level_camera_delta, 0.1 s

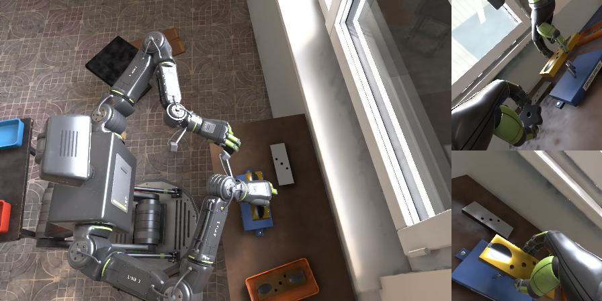R 30 1047 290, 0 100 1, 99 0 13, 48, tips 15 15 125, 24 78 125, 6 78 126, -10 41 57, -22 41 52. L -60 1062 472, 48 87 -7, -82 48 32, 36, tips 15 -21 124, 24 -75 125, 6 -69 125, -10 -43 56, -22 -42 51. Base. Camera 1158, -6 92 39, 100 7 0

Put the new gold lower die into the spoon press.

R489506504500498501485t503537490i498481496m499480494r500500500l500500500 L500500500500500500485t501478494i497515496m501507498r500500500l500500500
